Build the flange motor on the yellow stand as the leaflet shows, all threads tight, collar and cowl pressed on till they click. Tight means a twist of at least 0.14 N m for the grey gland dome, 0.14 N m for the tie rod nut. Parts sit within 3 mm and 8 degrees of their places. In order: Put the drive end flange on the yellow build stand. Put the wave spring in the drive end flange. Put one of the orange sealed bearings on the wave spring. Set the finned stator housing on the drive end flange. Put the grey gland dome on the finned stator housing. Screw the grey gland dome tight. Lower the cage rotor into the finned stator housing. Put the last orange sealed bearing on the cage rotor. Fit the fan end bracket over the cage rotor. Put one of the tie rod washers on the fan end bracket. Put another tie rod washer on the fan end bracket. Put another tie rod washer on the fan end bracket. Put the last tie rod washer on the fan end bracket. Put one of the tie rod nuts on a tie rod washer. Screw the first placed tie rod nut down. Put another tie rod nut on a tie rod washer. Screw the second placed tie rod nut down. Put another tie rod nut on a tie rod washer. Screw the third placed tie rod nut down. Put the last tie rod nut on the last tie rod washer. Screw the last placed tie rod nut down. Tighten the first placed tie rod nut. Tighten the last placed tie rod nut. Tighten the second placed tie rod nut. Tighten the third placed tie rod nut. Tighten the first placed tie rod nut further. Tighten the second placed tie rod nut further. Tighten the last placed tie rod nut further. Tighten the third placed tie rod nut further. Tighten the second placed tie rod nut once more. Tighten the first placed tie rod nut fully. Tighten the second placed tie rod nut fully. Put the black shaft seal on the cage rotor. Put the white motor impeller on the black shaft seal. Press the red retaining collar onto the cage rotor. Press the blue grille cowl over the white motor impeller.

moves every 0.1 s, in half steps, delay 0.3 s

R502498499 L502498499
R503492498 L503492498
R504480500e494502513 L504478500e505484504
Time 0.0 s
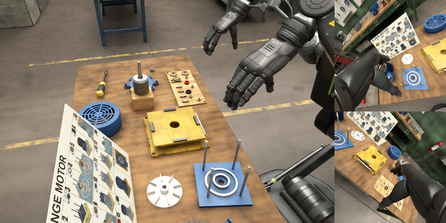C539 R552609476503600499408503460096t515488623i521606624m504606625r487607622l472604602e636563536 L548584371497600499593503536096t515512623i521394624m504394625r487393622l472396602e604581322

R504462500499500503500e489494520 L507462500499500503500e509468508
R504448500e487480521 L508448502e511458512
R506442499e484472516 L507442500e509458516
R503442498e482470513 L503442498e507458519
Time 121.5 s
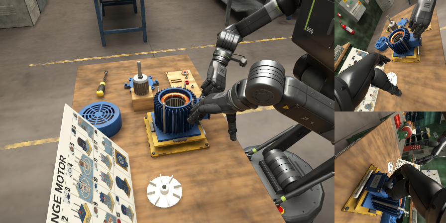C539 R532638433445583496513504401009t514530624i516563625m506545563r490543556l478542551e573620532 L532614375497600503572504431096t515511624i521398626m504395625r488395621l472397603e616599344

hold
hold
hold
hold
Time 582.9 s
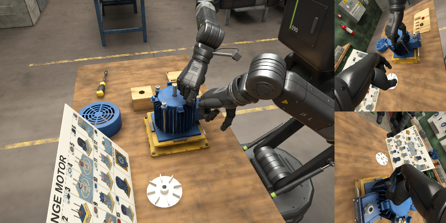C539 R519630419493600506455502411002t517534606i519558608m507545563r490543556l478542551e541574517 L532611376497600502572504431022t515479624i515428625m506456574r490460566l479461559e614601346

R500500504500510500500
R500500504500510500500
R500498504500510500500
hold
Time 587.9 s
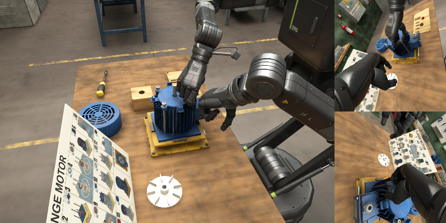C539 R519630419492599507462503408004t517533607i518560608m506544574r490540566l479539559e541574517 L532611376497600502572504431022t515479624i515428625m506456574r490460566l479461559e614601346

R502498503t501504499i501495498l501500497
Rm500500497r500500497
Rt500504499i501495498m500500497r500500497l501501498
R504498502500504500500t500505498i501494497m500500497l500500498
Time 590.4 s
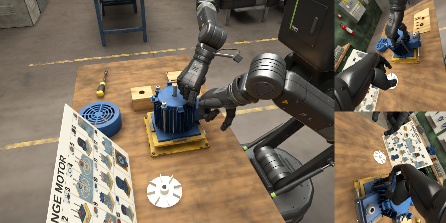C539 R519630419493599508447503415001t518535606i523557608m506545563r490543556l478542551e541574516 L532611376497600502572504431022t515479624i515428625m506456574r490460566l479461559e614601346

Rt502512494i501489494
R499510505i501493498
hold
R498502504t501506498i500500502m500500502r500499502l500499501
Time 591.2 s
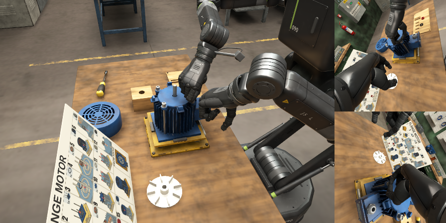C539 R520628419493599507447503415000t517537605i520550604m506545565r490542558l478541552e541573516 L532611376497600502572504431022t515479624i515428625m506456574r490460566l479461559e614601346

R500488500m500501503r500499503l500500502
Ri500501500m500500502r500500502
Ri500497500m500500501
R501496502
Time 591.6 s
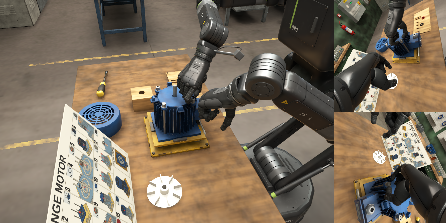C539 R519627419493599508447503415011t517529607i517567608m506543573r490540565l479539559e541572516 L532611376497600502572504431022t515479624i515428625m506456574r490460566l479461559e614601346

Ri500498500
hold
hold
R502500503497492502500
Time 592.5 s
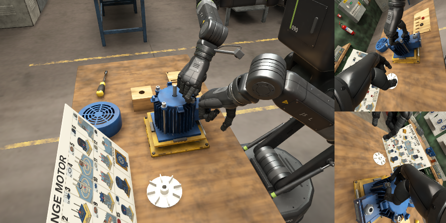C539 R519627418492600505451501413011t517528607i517565608m506543574r490540566l479539560e541573517 L532611376497600502572504431022t515479624i515428625m506456574r490460566l479461559e614601346

hold
R501500502498496501500
hold
hold
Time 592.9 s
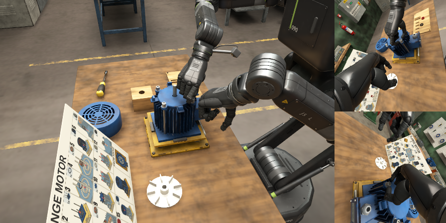C539 R519628418488599497464493407011t517528607i517565608m506543574r490540566l479539560e541575522 L532611376497600502572504431022t515479624i515428625m506456574r490460566l479461559e614601346

R502506503500502500500
R500512504500504500500
R502512503500506500500
R502504503500508500500
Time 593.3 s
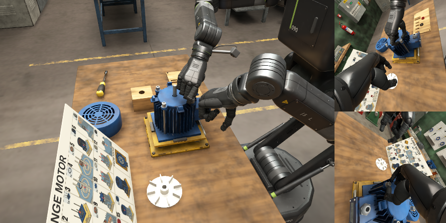C539 R519628418488599496466492406011t517528607i517565608m506543574r490540566l479539560e541576523 L532611376497600502572504431022t515479624i515428625m506456574r490460566l479461559e614601346

hold
hold
hold
hold
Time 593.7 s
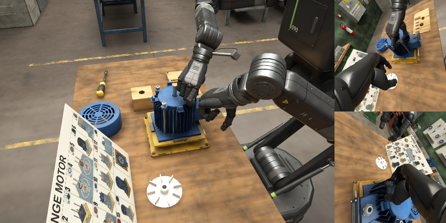C539 R519630418488599497462493408010t518529607i517565608m506543574r490540566l478539560e541577522 L532611376497600502572504431022t515479624i516428625m506456574r490460566l478461559e614601346

hold
hold
hold
hold
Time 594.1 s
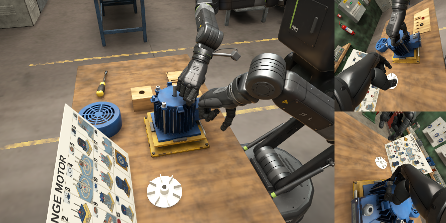C539 R519630418488599497462493408010t518529607i517565608m506543574r490540566l478539560e541577522 L532611376497600502572504431022t515479624i516428625m506456574r490460566l478461559e614601346

hold
R501498502500502500500t500502500i501496500
Rt500504500i501494500
R501500502
Rt500503500
R502498503500502500500t500502500
Rt500499499i500498498
Rt500501498i500496497m500500498r500501498l501500498
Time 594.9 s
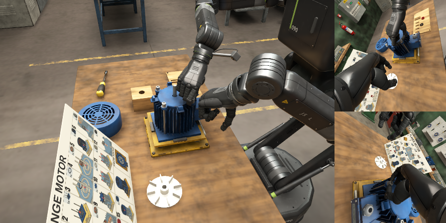C539 R518630418488599497461493408004t518533607i518560609m506543574r490540566l478539560e541577522 L532611376497600502572504431022t515479624i516428625m506456574r490460566l478461559e614601346

Rt500503498i501495497m500500497r500500497
Ri500495498m500500497r500500497l501501497
Rm500500497r500500497
Rt500503499i501494498m500500497r500500497l501500498
R502498503498502501500t500504498i501493497m500500497r500500497l500500498
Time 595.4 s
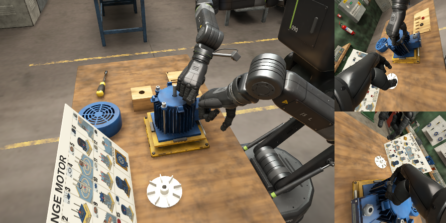C539 R518630418488599497460493409002t518534605i519558607m507544573r490540565l479539558e541577522 L532611376497600502572504431022t515479624i515428625m506456574r490460566l478461559e614601346

R502498503498506501500t500505498m500500497r500500497l500500498
R502500503500508500500t501506498i502492497m500500497r500500497l500500498
R502500503500506500500m500500497l500500498
R502500503500504500500m500500497r500501498l500501498
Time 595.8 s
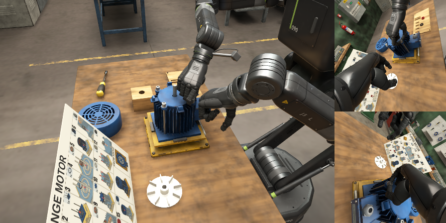C539 R518630418488599497459493409001t518534606i518558608m507544569r490540561l479540556e541577522 L532611376497600502572504431022t515479624i515428625m506456574r490460566l479461559e614601346

Ri500492496l500501498
Ri500492496m500501498r499501498l500501498
Rr499501499
Rt500507497
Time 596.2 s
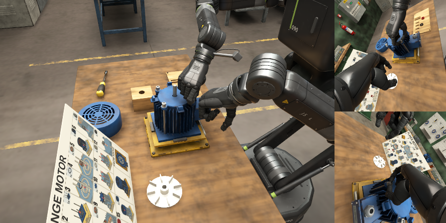C539 R519630418488599497455492411000t518535605i520557608m507544565r491541558l478541553e541578521 L532611376497600502572504431022t515479624i516428625m506456574r490460566l478461559e614601346

Rr500502499
hold
hold
Rt501506498
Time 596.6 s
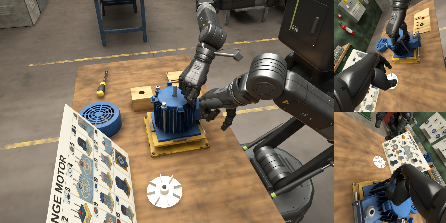C539 R519629418488599497455492411001t517535605i519556608m507545564r490542557l477541551e541577521 L532611376497600502572504431022t515479624i516428625m506456574r490460566l478461559e614601346

R496506505t501505498i501493497
R496502505t501501499i501499498m499499504r500499504l501499503
R496498505t500496501i499506500m499498508r500499505l501498507
R497494502t500494501i499509500m500500507r500497507l501499506
R498488501t499494502i498509501m500500506l501500503 L501498502
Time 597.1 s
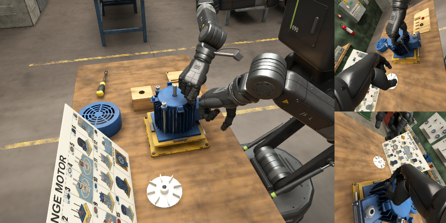C539 R519629418488599497455492411001t517535605i519556608m507545563r490543556l477541551e541577521 L532611376497600502572504431022t515479624i516428625m506456574r490460566l478461559e614601346

R503486501t500497501i499504500m500500504r500498504l501500502
Ri500501500m500500502r500500502
Rm500500502r500500502
Rm500500501l500500501
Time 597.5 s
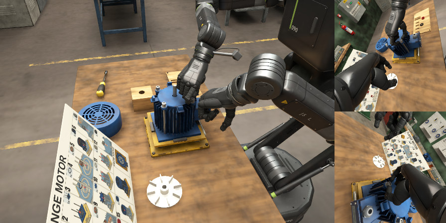C539 R518628418488599498455493411009t517530606i518564608m506544571r490540563l478540557e541577521 L532611376497600502572504431022t515479624i515428625m506456574r490460566l479461559e614601346

hold
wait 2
R505498504505494497500
R505498504511488496500e499482491
R503498505513486495500
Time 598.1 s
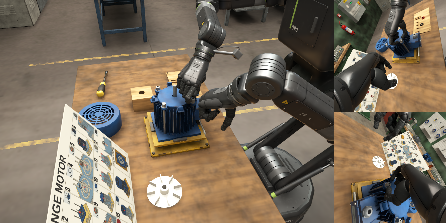C539 R518627418488599498455493411011t518529607i518566608m506543574r490540566l479539559e541576521 L532611376497600502572504431022t515479624i515428625m506456574r490460566l479461559e614601346

R504498502513488495500
hold
hold
hold
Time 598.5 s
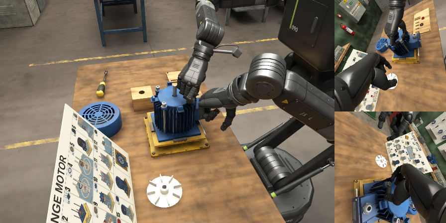C539 R519628419490599503461499408011t518529607i518566608m506543574r490540566l479539559e541574519 L532611376497600502572504431022t515479624i515428625m506456574r490460566l479461559e614601346

R503504505500502500500
R502510503500504500500
R502510503500504500500
R501502502500504500500
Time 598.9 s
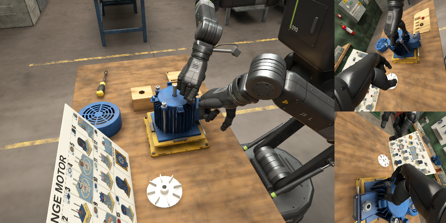C539 R519628419492599506463503407011t518529607i518566608m506543574r490540566l479539559e541573518 L532611376497600502572504431022t515479624i515428625m506456574r490460566l479461559e614601346

hold
hold
hold
hold
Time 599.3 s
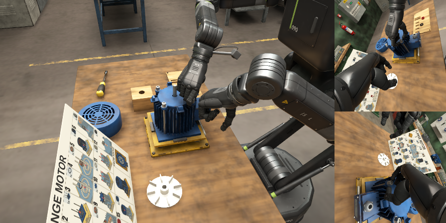C539 R519629419492599507461503408011t518529607i518566608m506543574r490540566l479539559e541574518 L532611376497600502572504431022t515479624i515428625m506456574r490460566l479461559e614601346

hold
R501500502
R503502501
hold
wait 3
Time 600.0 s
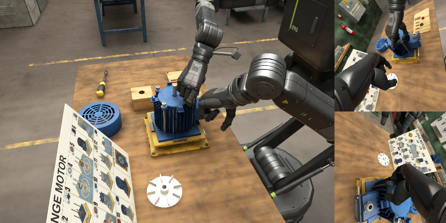C539 R519630419492599507461503408011t518529607i518566608m506543574r490540566l479539559e541574518 L532611376497600502572504431022t515479624i515428625m506456574r490460566l479461559e614601346

hold
hold
R499496503
hold
hold
R502498503
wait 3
R501498502500502500500t500505500i500495500
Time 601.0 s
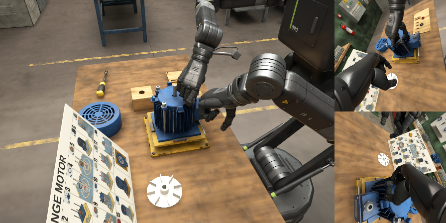C539 R519630419492599507461503408011t518529607i518566608m506543574r490540566l479539559e541574518 L532611376497600502572504431022t515479624i515428625m506456574r490460566l479461559e614601346

hold
Ri501495500
R501496502
R501496502498502501500i500499500
Rt500497499i500498499
R502498503500502500500t500500498i500496498m500500498r500501499l500500499
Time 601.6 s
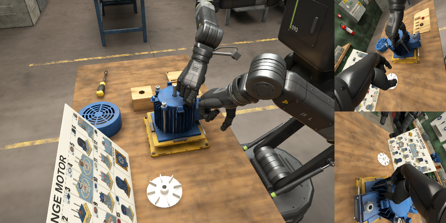C539 R519630419492599507460504408004t518533607i518561608m506543574r490540566l479539559e541574518 L532611376497600502572504431022t515479624i515428625m506456574r490460566l479461559e614601346

Rt500502498i501495498m500500497r500500497l501500497
Rm500500497
Rt500503499i501495498m500500497r500500497
Rt501503499i501494497m500500497r500500497l500500498
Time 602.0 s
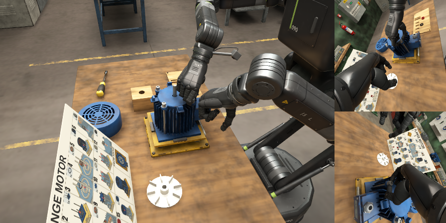C539 R519630419492599507459503409004t518532606i518560608m506543574r490540565l479539559e541574518 L532611376497600502572504431022t515479624i515428625m506456574r490460566l479461559e614601346

R502498503500504500500t501505498i501492496m500500497l500500498
R502498503500508500500m500500497r500500497l500500498
R502498503498510501500t500506498i501491496m500500497r500500497l500501498
R502498503498510501500m500500497l500501498
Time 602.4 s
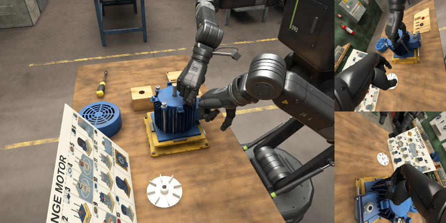C539 R519630419492599507458503409001t518535605i518559608m506543569r491540561l479540556e541574517 L532611376497600502572504431022t515479624i515428625m506456574r490460566l479461559e614601346

Rm500500497r499501498l500501498
Rl500501498
hold
Rm500501499r500501499
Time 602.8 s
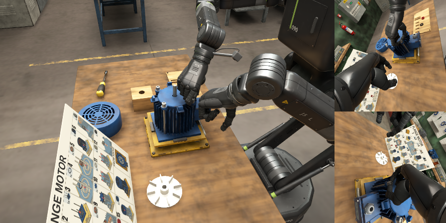C539 R519630419493599507453503412001t517535605i518559608m506543566r491540558l479540553e541574517 L532611376497600502572504431022t515479624i515428625m506456574r490460566l479461559e614601346

Rt502507497i502490495
R503498505500506500500t502509495i503488493m500501499r500502499
R503500505500510500500t502510495m500501499e499492491
R505500504500512500500
R506500503500510500500
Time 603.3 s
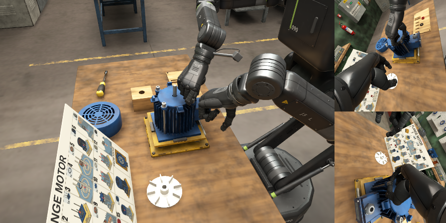C539 R519630419493599507451503413001t518535605i519559608m506544563r490541557l478541551e541574517 L532611376497600502572504431022t515479624i515428625m506456574r490460566l479461559e614601346

R505500501502506499500
hold
R505500501500500500500
hold
